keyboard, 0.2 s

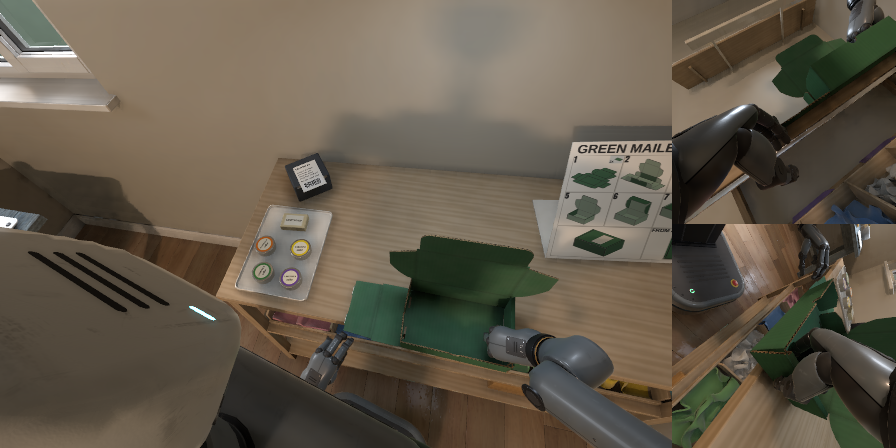R 264 837 214, 34 86 37, -93 25 28, 4, tips 18 40 122, 25 60 122, 6 59 123, -14 43 57. L -115 912 239, 45 54 71, -30 84 -45, 34, tips 17 -21 124, 26 -72 125, 6 -71 125, -13 -41 67. Base. Camera 1649, -12 82 56, 99 15 0

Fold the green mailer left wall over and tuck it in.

R> x4 L> d5 f17 s2 i3 q7 l1
